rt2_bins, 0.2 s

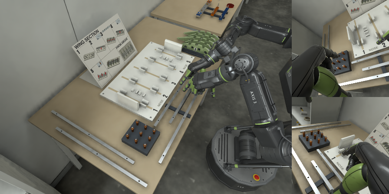R 557 105 174, 5 41 -91, 94 29 18, 72, tips 15 -12 123, 15 106 124, 6 44 74, -10 41 66, -21 39 60. L 535 252 285, 0 0 -100, -100 0 0, 72, tips 15 12 123, 15 -106 124, 6 -44 74, -10 -40 66, -21 -39 60. Base. Camera 615 790 884, 16 -60 -78, -96 -26 0

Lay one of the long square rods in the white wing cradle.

0 123 122 122 106 141 103 65 128 128 128 128 128 128 128 128 128 128 128 128 128 128 128 128 128 128 128 128 128 64 128 128 128 128 128 128 128 128 128 128 128 128 128 128 128 128 128 128
